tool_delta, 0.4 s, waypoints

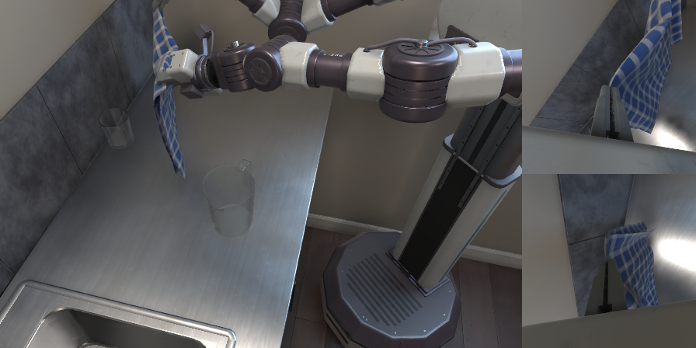R -273 541 1013, -58 81 6, 80 57 18, 2. L -215 537 714, -79 44 43, 58 76 30, 2. Camera 869, 0 76 64, 100 0 0

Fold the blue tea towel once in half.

R500500500500500500498 L500500500500500500503
